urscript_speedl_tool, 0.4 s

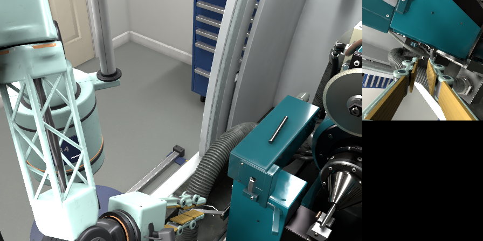R 32 711 554, 57 51 64, -11 82 -56, 22. Base. Camera 1777, 0 63 77, 100 0 0

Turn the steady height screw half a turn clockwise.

speedl(in_tool([0.167, -0.113, -0.057, 0.38, -0.09, 0.39]), a=5)
rq_move(255)
set_base([0.000, 0.000, 0.000])
